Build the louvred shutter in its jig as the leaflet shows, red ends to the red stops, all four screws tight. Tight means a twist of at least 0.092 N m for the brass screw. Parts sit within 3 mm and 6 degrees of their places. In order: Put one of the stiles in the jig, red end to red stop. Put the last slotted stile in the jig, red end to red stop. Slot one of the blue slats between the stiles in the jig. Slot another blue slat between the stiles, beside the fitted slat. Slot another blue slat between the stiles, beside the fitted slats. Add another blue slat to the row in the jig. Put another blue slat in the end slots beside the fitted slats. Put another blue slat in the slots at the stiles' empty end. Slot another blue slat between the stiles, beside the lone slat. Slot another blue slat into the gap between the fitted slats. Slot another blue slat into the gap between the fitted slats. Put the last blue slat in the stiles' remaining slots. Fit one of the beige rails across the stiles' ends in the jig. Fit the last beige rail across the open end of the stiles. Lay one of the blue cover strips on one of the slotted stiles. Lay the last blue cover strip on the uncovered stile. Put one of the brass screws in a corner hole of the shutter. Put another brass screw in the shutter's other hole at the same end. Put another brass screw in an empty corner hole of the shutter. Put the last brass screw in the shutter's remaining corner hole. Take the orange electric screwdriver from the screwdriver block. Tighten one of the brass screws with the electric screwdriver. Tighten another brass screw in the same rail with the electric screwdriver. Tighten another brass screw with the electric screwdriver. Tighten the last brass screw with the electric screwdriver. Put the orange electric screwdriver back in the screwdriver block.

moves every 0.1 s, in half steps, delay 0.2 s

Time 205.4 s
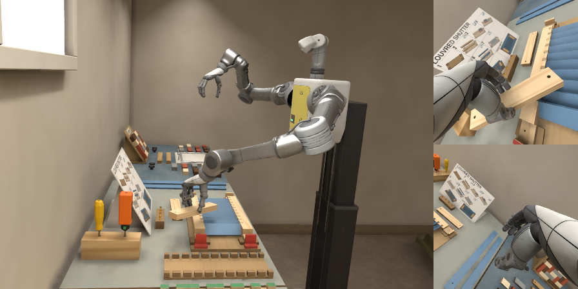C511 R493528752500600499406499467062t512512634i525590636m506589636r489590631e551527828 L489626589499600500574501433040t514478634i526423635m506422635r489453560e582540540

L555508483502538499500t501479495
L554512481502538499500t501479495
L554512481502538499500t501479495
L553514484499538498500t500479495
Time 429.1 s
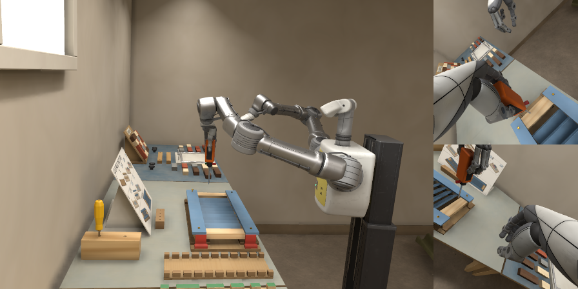C511 R537585752499600500401499488018t516534634i526568635m507568635r489543571e642552792 L495589689502600495490496401036t514476634i526425635m507424635r489427632e533557592

L439498486t500459484
L463502488500496503500t500459484
L484506492t500459485
L496504495t500459485
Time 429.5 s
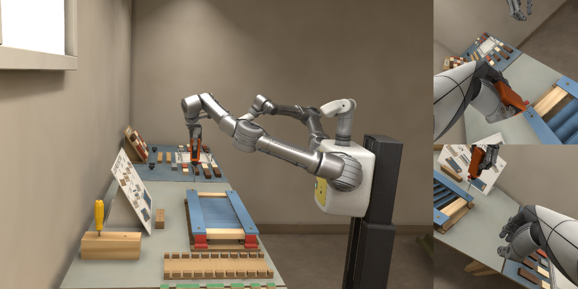C511 R537586752500600500401500488018t516534634i526568635m507568635r489543571e642553792 L479588687503600496493496400036t514476634i526425635m507424635r489427632e534557604

Lt500459484
Lt500459484
L504496499500500500500t500459484
Lt500459485
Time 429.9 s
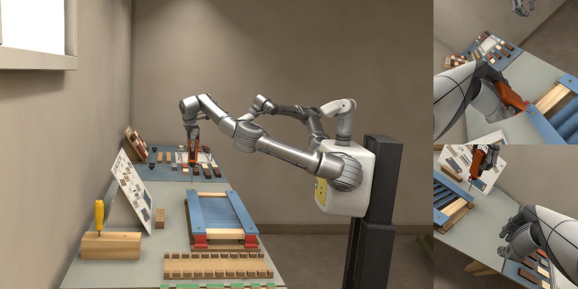C511 R537585752500600500401499488018t516534634i526568635m507568635r489543571e642553792 L478590686502600495494495400036t514476634i526425635m507424635r489427632e534558606

Lt500459485
Lt500459484
Lt500459484
Lt500459484r500506498
L505496496t500459485
L506496495t500459485
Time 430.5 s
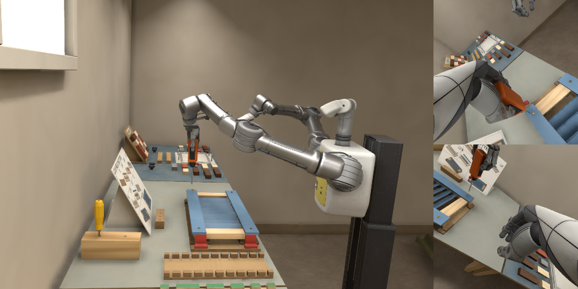C511 R537586752500600500401500488018t516534634i526568635m507568635r489543571e642553792 L478590687502600495494495400036t514476634i526425635m507424635r489427632e535558607

Lt500459484
Lt500459484r501506498
Lt500459484
Lt500459484
L509502495t500459485
L514508492503498500500t500459485
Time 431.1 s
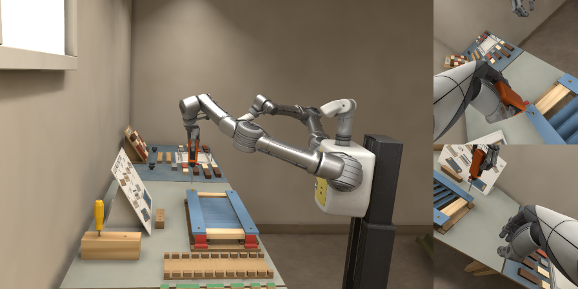C511 R537586752500600500401500488018t516534634i526568635m507568635r489543571e642553792 L478590686502600495494495400036t514476634i526425635m507424635r490427631e534558606

L514516489t501459484
L511518489503498500500t501459484i496523492
L508516494t501459484
L506512498t501459485
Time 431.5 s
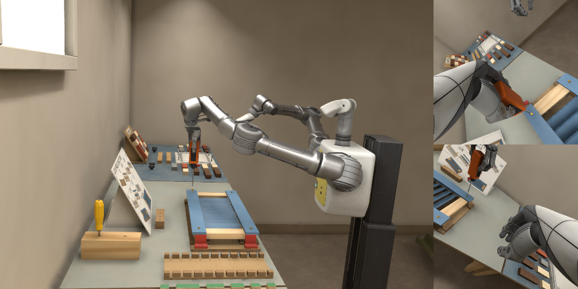C511 R537586752500600500401499488018t516534634i526568635m507568635r489543571e642553792 L480592686502600496495496400036t514476634i526425635m507424635r490427631e533560601

L504510499t501459485
L503506498t501459485
Lt501459485
Lt501459485r500505499
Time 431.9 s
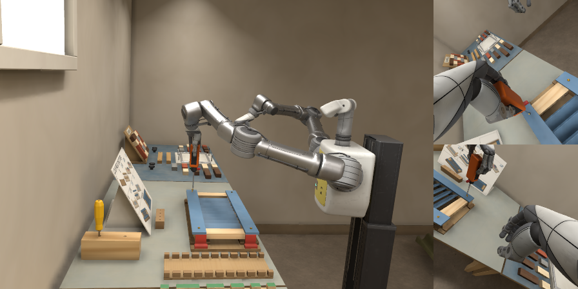C511 R537586752500600500401499488018t516534634i526568635m507568635r489543571e642553792 L480596686502600497495497400036t514476634i524425635m507424635r489427631e532562598

Lt501459485
Lt501459485
Lt501459485r501506498
L500498497t500459485
L500500497t500459485
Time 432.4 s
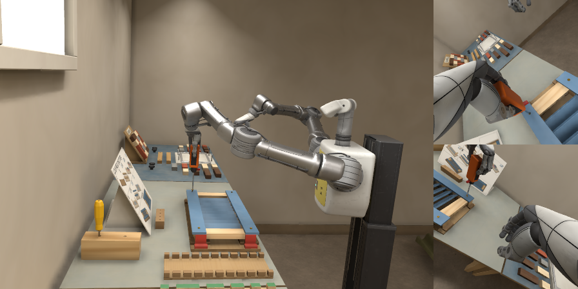C511 R537586752500600500401499488018t516534634i526568635m507568635r489543571e642553792 L480596685502600497495497400036t514476634i524425635m507424635r489427631e532562598

L500500500t500459485i499523493r500505499
L500500500t500459485
Lt500459485
L500500497t500459485
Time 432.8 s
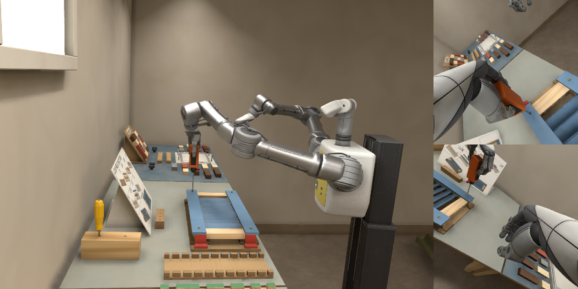C511 R538585752499600500401499488018t516534634i526568635m507568635r489543571e642553792 L480596686502600497495497400036t514476634i525425635m507424635r489427631e532562600

Lt500459485r501506498
Lt500459485
Lt500459485
Lt500459485
Lt500459485r500505499
L502500499t500459485
Lt500459485
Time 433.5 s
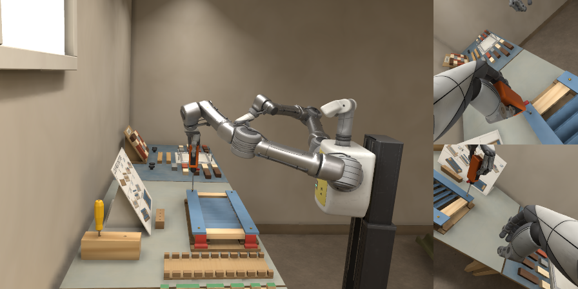C511 R538586752500600500401499488018t516534634i526568635m507568635r489543571e642553792 L479596686502600497495497400036t514477634i525425635m507424635r489427631e532562600

L500500500t500459485r500506498
L499500498t500459485
L499500498t501459485
L500500500t501459485
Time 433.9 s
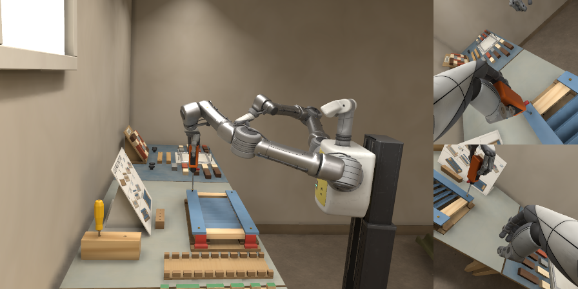C511 R538585752499600500401499488018t516534634i526568635m507568635r489543571e642553792 L479596686502600496495497400036t514476634i525425635m507424635r489427631e532562601

Lt501459485
Lt501459485
Lt501459485
Lt501459485
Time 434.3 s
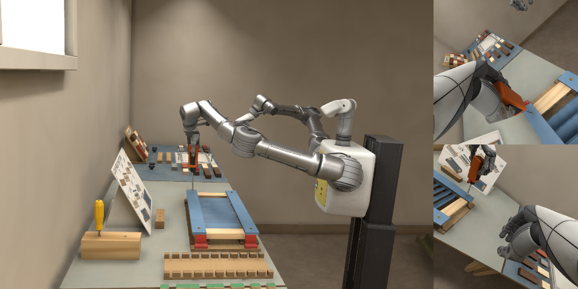C511 R537585752500600500401499488018t516534634i526568635m507568635r489543571e642553792 L479596686502600496495496400036t514476634i525425635m507424635r489427631e533562602

Lt501459485
L502504496t501459485
L502508496t501459485
L502512496t501459485
L502512499t501459485
L500512497500502500500t501459485
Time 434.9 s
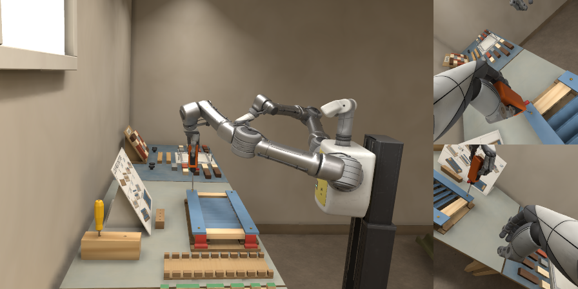C511 R538585752499600500401499488018t516534634i526568635m507568635r489543571e642552792 L479596686502600496495497400036t514476634i525425635m507424635r489427631e532563602

L500514497t501459485r501505499
Lt501459485
Lt501459485
L500516497502502499500t501459485
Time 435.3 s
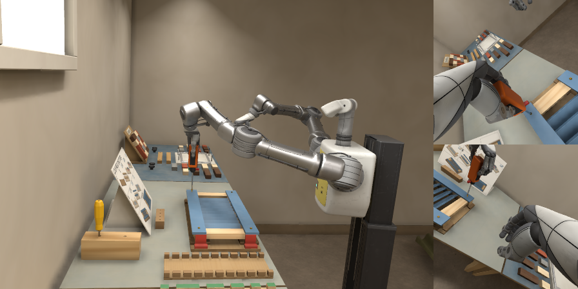C511 R538585752499600500401499488018t516534634i526568635m507568635r489543571e642553792 L479596686502600496494496400036t514476634i525425635m507424635r489427631e532563602

Lt501459485
L500514497500502500500t501459485
Lt501459485
L502512496500502500500t501459485
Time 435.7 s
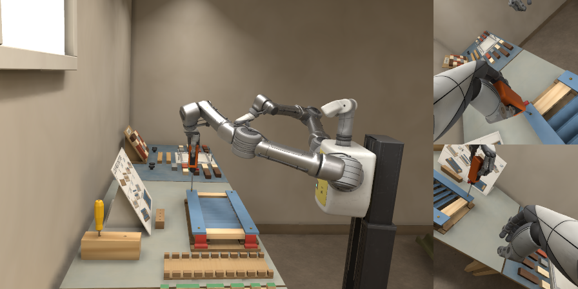C511 R538585752499600500401499488018t516534634i526568635m507568635r489543571e642553792 L479596686502600497493497400036t514476634i525425635m507424635r489427631e532563602

L502512496t501459485
L502512496t501459485
L500514497t501459485
L500512497500502500500t501459485
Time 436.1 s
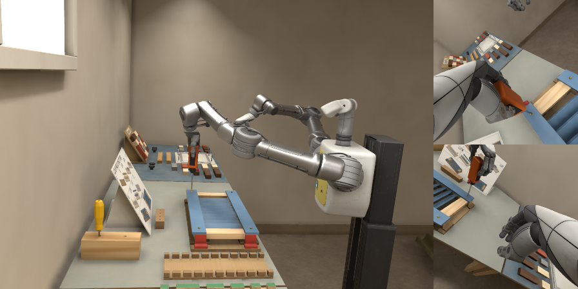C511 R538585752499600500401499488018t516534634i526568635m507568635r489543571e642553792 L479597686501600497493497400036t514476634i525425635m507424635r489427631e532563602

L503512498t501459485
L503514498t501459485
Lt501459485
L500512497499502498500t501459485
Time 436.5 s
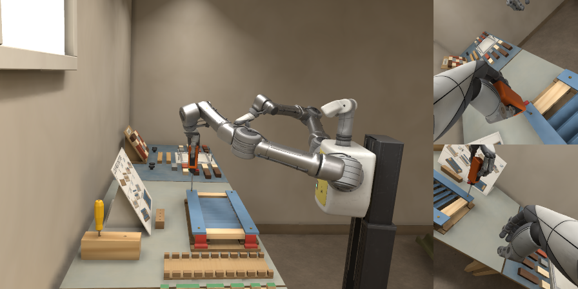C511 R538585752499600500401499488018t516534634i526568635m507568635r489543571e642553792 L479597686501600497492497400036t514476634i525425635m507424635r489427631e532564602

L500512497t501459485
L500514497500502500500t501459485
Lt501459485
Lt501459485
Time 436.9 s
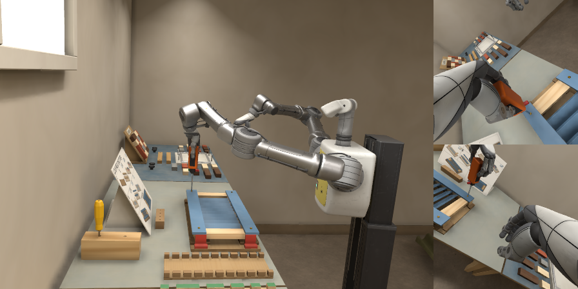C511 R538585752499600500401499488018t516534634i526568635m507568635r489543571e642553792 L479598687501600496491497400036t514476634i525425635m507424635r489427631e532564603

L502512496502502499500t501459485
L502514496t501459485
Lt501459485
L500514497499502498500t501459485
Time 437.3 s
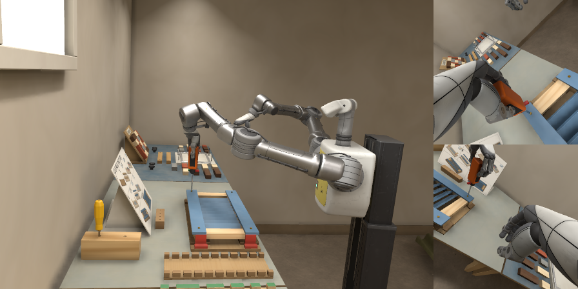C511 R538585752499600500401499488018t516534634i526568635m507568635r489543571e642553792 L479598686501600497490497401036t514476634i525425635m507424635r489427631e532564602

Lt501459485
Lt501459485
L502512496t501459485
L501512494500502500500t501459485
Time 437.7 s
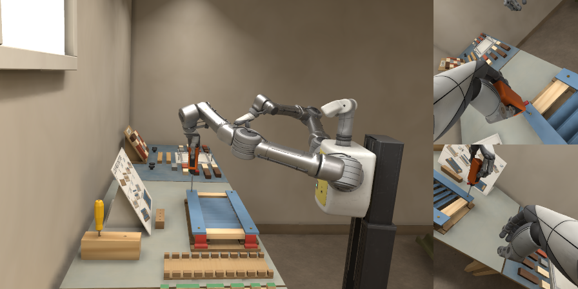C511 R538585752499600500401499488018t516534634i526568635m507568635r489543571e642553792 L479599687502600497489497401036t514476634i525425635m507424635r489427631e532565603

L501514494t501459485i497524492
L500498497500500500500t501460485
Lt501460485
Lt501459485r501505499
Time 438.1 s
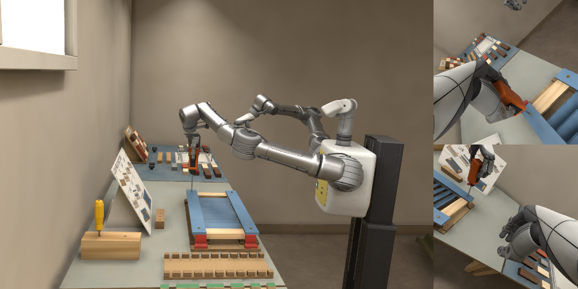C511 R538585752499600500401499488018t516534634i526568635m507568635r489543571e642553792 L479599687501600497490497401036t514476634i524424636m506424635r489428631e532565603

Lt501459485
Lt501459485
Lt501459485r501506498
L505498496500502500500t501459485
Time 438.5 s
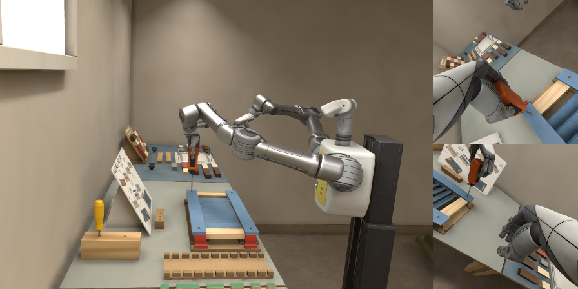C511 R537585752500600500401499488018t516534634i526568635m507568635r489543571e642553792 L479599687502600496491497400036t514476634i524424636m506424635r489427631e532564603

L503498498500498500500t501460485
L503494498500494500500t501459485
L503490498501492502500t501459485
L502482493501490502500t501459485
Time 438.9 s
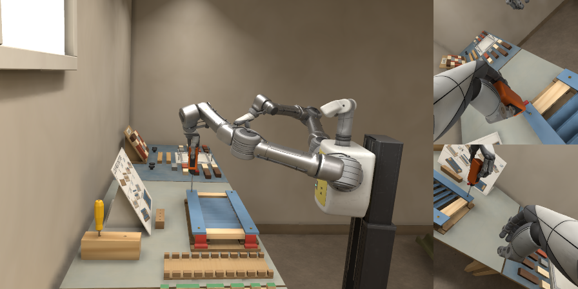C511 R537585752500600500401499488018t516534634i526568635m507568635r489543571e642553792 L479599687502600496494496400036t514476634i524425635m507424635r489427631e532564602

L501470489501490502500t501459484
L498462474500488500500t501459484r500506498
L490464455500484500500t501459485
L479472427501476502500t501459485
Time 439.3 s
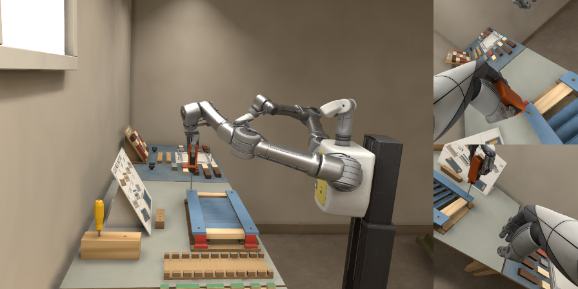C511 R537585752500600500401499488018t516534634i526568635m507568635r489543571e642553792 L478594685502600496501496400036t514476634i524425635m507424635r489427631e532562598

L471482404503468500500t501459485r501505499e497490414
L467488389502464499500t501459484e502490408
L464492388500462500500t500459484e507494414
L461494391500462500500t500459485r500506498e509498423
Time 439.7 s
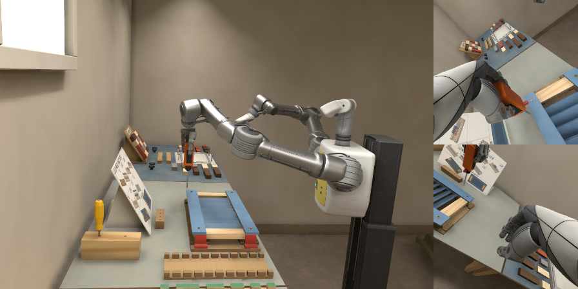C511 R537585752500600500401499488018t516534634i526568635m507568635r489543571e642553792 L472591667502600498522497402036t514476634i524425635m507424635r489427631e532560581

L459494391500462500500t500459485e512498430
L457494389500462500500t500459485e514498436
L458498386500462500500t500459484e515500441
L460498387500462500500t500459484e514502443
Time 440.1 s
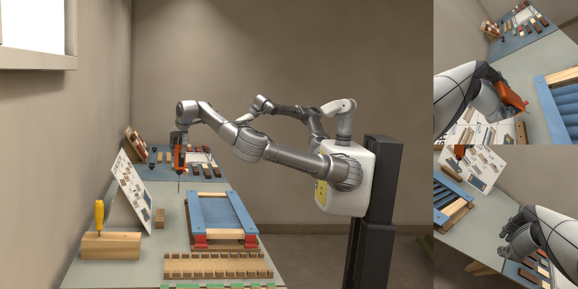C511 R537586752500600500401499488018t516534634i526568635m507568635r489543571e642552792 L465590648503600499544497410036t514476634i524425635m507424635r489427631e534559568

L463500390498462501500t500459485e517498449
L464502391498462501500t500459485e516498455
L461500391498462501500t500459485e515502461
L461498391500462500500t500459485e513502467
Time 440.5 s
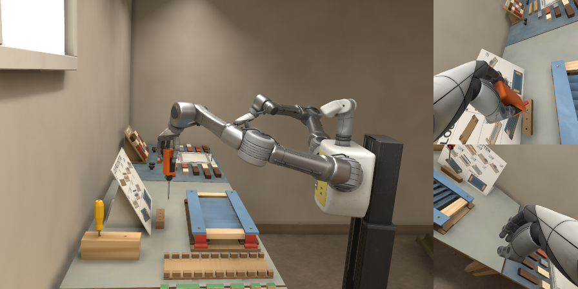C511 R537586752500600500401500488018t516534634i526568635m507568635r489543571e642553792 L455591623503600499569497428036t514476634i524425635m507424635r489427631e538559553

L463494392500462500500t500459485e513496475
L464494391498462501500t500459485
L464494391498462501500t500459484
L464498388498462501500t500459484
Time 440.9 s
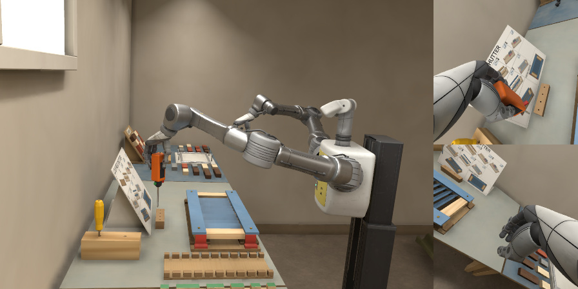C511 R537586752500600500401500488018t516534634i526568635m507568635r489543571e642553792 L447591601504600500586497449036t514476634i524425635m507424635r489427631e542558545

L464500388498462501500t500459485
L464498388498462501500t500459485
L466496390498462501500t500459485e498498507
L468494393498462501500t500459484e495498514
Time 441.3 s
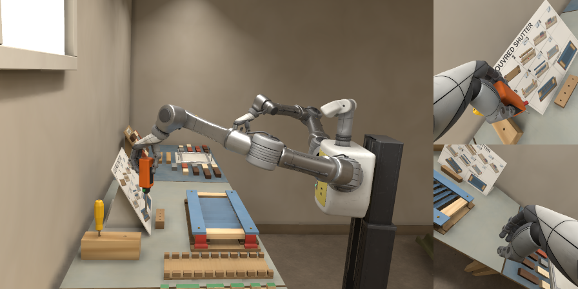C511 R537585752499600500401499488018t516534634i526568635m507568635r489543571e642553792 L439591579504600501597497474036t514476634i524425635m507424635r489427631e543559542

L469496398498464501500t500459484r501505499e488502524
L472502411498468501500t500459485e482508532
L474510427498474501500t500459485e479512539
L484514449498484501500t500459485
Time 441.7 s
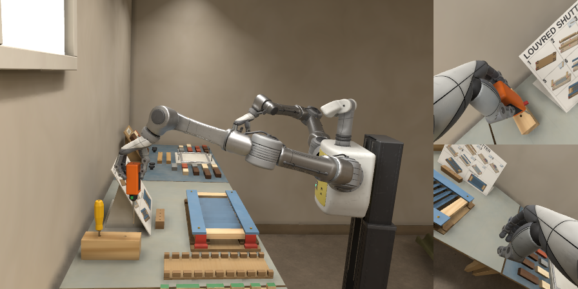C511 R537585751499600500401499488018t516534634i526568635m507568635r489543571e642552792 L432591558503600502600497499036t514476634i524425635m507424635r489427631e541559545

L493518475498492501500t500459485
L501514492t499459485
L504510499t499459485
L504504499t499459485
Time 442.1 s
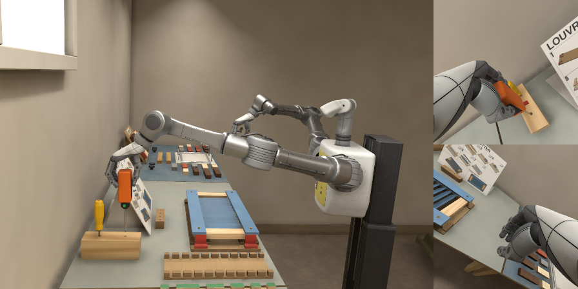C511 R537585752500600500401500488018t516534634i526568635m507568635r489543571e642553792 L429595551503600502600497507036t514476634i524425635m507424635r489427631e540562547

Lt499459485
Lt499459485
Lt499459485
Lt499459485
Lt499459485
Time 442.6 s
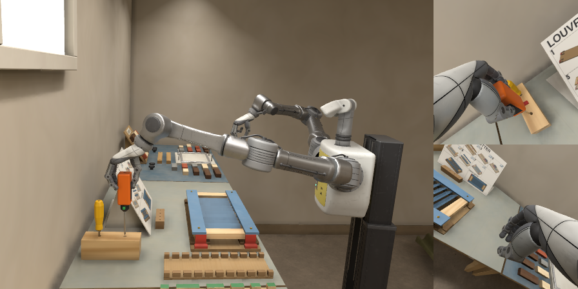C511 R537585752500600500401500488018t516534634i526568635m507568635r489543571e642552792 L429596551503600502600497507036t514476634i524425635m507424635r489427631e540562547

L506496501500498500500t499459485
L505496504t499459485
Lt499459485i499523493
Lt499459485
Lt499459485
Lt499459485r500506498
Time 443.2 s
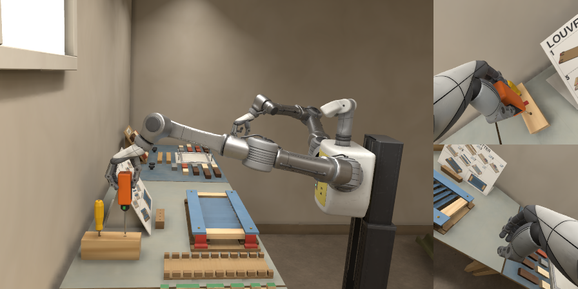C511 R537585752500600500401500488018t516534634i526568635m507568635r489543571e642552792 L429596551503600502600497508036t514476634i525425635m507424635r489427631e540562547

Lt499459485
L504498499t499459485
L506502501t499459485
L504508502t499459485
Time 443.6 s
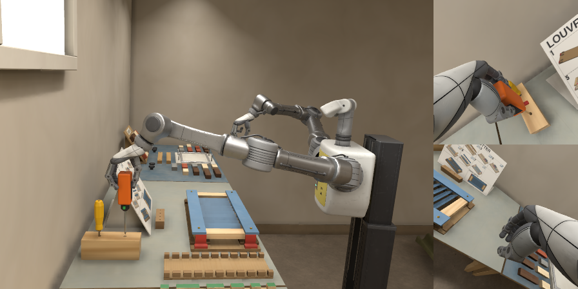C511 R537585752500600500401500488018t516534634i526568635m507568635r489543571e642552792 L429596551503600502600497508036t514477634i526425635m507424635r489427631e540562547

L504514502t499459485
L504520502t499459485
L503524500t499459485
L503530500t500459485
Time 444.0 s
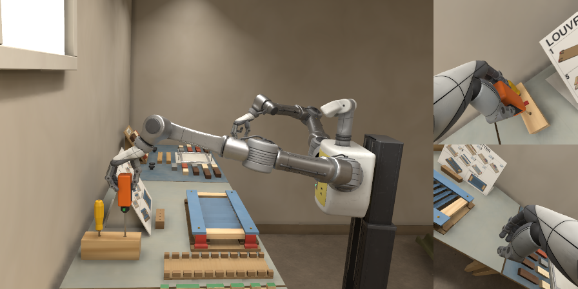C511 R537585752500600500401500488018t516534634i526568635m507568635r489543571e642552792 L429599552503600502600497508036t514477634i526425635m507424635r489427631e540564545

L503536500t500459485
L504540499t500459485
L506540498t500459485
L504530499t500459484
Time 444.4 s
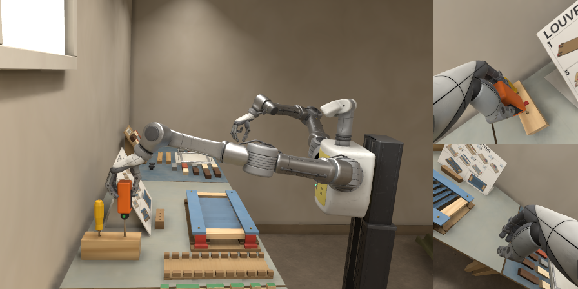C511 R537585752500600500401500488018t516534634i526568635m507568635r489543571e642553792 L429605552503600502600497508036t514477634i526425635m507424635r489427631e540567544

L506520498t500459484e498508501
L506510501t500459485e498502504
L506504501t500459485
L503500500t500459484
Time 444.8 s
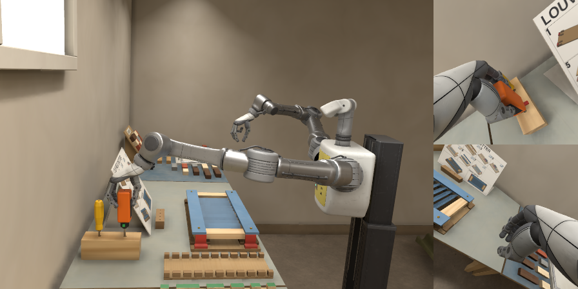C511 R537585751500600500401500488018t516534634i526568635m507568635r489543571e642553792 L429613552503600502600497508036t514477634i526425635m507424635r489427631e541570541

Lt500459484r500505499
Lt500459484
Lt500459484
L504496499t499470491i498516495m499509497r500504499
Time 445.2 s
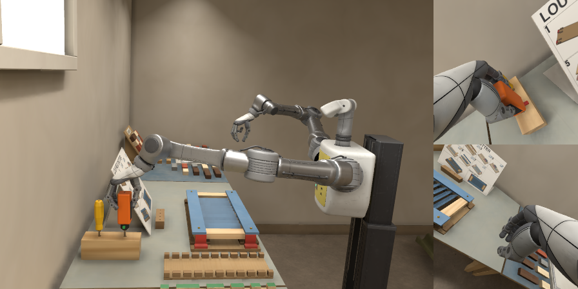C511 R537585752500600500401499488018t516534634i526568635m507568635r489543571e642553792 L429614552503600502600497508036t514477634i526425636m507424635r489427631e541570541

L504498499t499491498i499505499m500503499r500501500
Lt500501500i500499500m500499500r500499500
L504498499
Li500499500m500499500r500499500
Lt500499500i500499500m500499500r500499500
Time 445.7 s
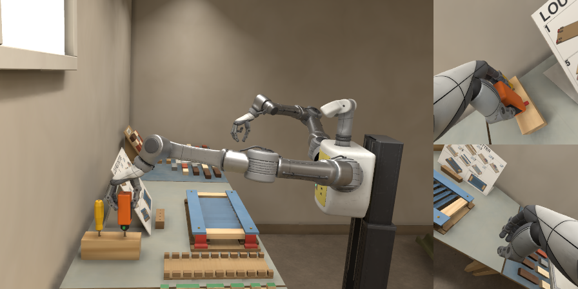C511 R537585752500600500401499488018t516534634i526568635m507568635r489543571e642553792 L429614552503600502600497508040t514479634i526423636m507423635r489426632e541570541

L503496498t500502500i500497500m500497500r500496500
L504490499t499506500i500493500m500493500r500492500
L503482500t499507500i499491500m500491500r500489500
L503468500t499508500i499490500m499490500r500488500
L503454500t499508500i499491500m499489500r500489500
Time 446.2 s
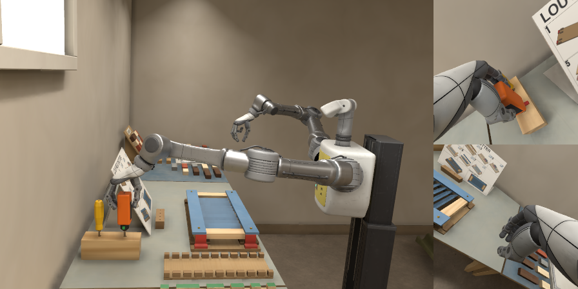C511 R537585752500600500401499488018t516534634i526568635m507568635r489543571e642553792 L429612552503600502600497508053t513484634i526416636m507415635r489417632e541569542

L503438500i500494500m500493500
L506430501m500498500
L511428501
L520430503
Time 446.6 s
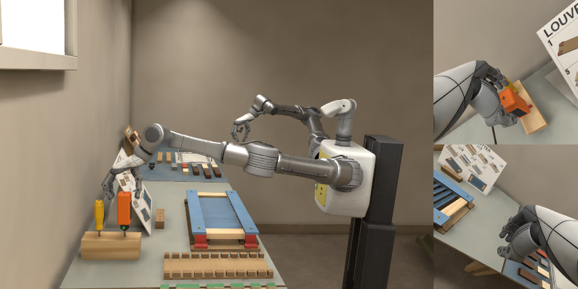C511 R537585752500600500401500488018t516534634i526568635m507568635r489543571e642553792 L429601552503600502600497508070t512492634i525407636m507405635r489406632e540565545

L531440501
L542450503e527470466
L557466502e538474445
L569474505e547480436
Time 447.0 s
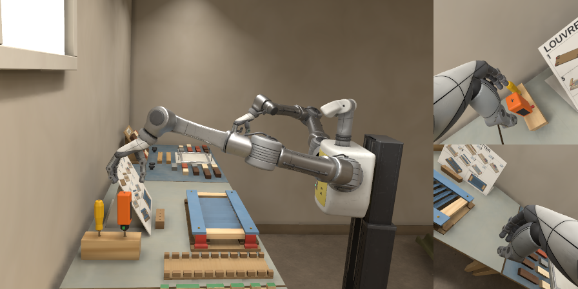C511 R537586752500600500401500488018t516534634i526568635m507568635r489543571e642553792 L434589553502600501600498508070t512492634i525407636m506406635r489406632e544558541

L578486506e550488434
L576488507e549490442
L566492507
L555492508
